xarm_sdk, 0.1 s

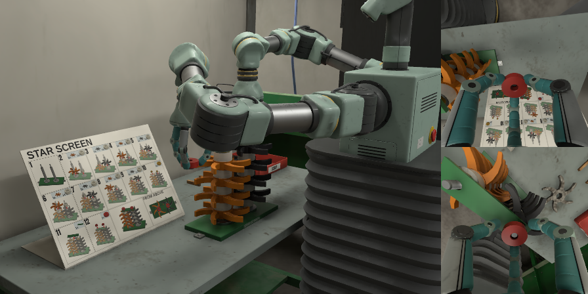R 402 116 1041, 0 0 -100, 21 -98 0, 54, tips 0 -35 146, 30 18 146, -30 17 146. L 374 405 1017, 1 0 -100, -41 91 0, 36, tips 0 26 146, 23 -14 146, -22 -13 145. Base. Camera -349 1234 1331, 59 -77 -25, -80 -61 1
right.set_servo_cartesian([402.4, 116.2, 1040.6, 179.9, 0.2, 12.1])
right.set_gripper_position(321)
right.move_thumb(0.0, -35.1, 146.4)
right.move_index(30.0, 17.6, 146.4)
right.move_middle(-30.0, 17.0, 146.0)
left.set_servo_cartesian([374.2, 405.2, 1017.1, -180.0, 0.4, -155.5])
left.set_gripper_position(217)
left.move_thumb(0.0, 26.0, 145.8)
left.move_index(23.2, -13.6, 146.1)
left.move_middle(-22.0, -13.0, 145.4)
base.move(0.0, 0.0, 0.0)

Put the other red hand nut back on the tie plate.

right.set_servo_cartesian([402.5, 116.4, 1040.8, 180.4, 0.3, 53.5])
right.set_gripper_position(317)
right.move_thumb(0.0, -34.6, 146.2)
right.move_index(30.1, 18.3, 146.3)
right.move_middle(-30.1, 17.0, 146.0)
left.set_servo_cartesian([389.3, 392.3, 1069.8, -180.0, -0.2, -133.3])
left.set_gripper_position(129)
left.move_thumb(0.0, 6.3, 136.9)
left.move_index(-2.7, 2.4, 131.2)
left.move_middle(1.6, 0.1, 132.6)
base.move(0.1, 0.2, 0.0)
